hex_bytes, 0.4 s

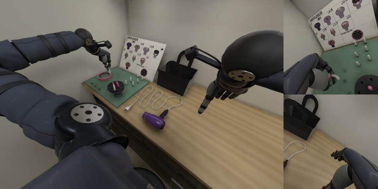R 242 258 227, 0 100 0, 76 0 65, 96, tips 15 -12 123, 21 106 124, 4 106 125, -13 107 122, -28 104 102. L -221 311 574, 0 100 0, -19 0 -98, 0, tips 16 -37 125, 17 -56 126, 6 -45 62, -10 -43 56, -22 -42 51. Base. Head 49 44. Camera 493, 0 70 71, 100 0 0

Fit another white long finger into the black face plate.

8008008008008008000008008008008008008008008008008008008008008008009C09B07B68077F5897FFF800800800800800800800800800800800800800800800800800800800800
